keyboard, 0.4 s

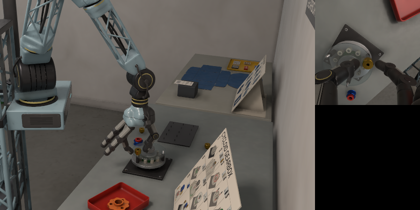R -38 689 1271, 0 100 -1, -95 0 -31, 33, tips 0 -29 176, 30 125 157, 0 27 178, -30 125 156. Camera 792, 2 37 93, 100 -5 0

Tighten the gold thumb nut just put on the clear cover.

> x14 thumb 0 10 0 index 0 1 -1 middle 0 -6 1 ring 0 1 -1
